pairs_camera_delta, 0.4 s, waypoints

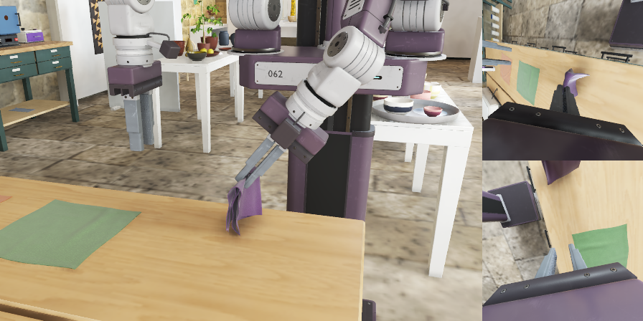R -187 -37 814, 0 94 34, -27 33 -90, 30. L 9 28 734, -58 68 44, 76 66 -1, 4. Camera 376, -1 -94 -34

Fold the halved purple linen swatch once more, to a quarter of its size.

R: position x=+0 y=+0 z=+0 | L: position x=+24 y=+20 z=-1 grip=+2
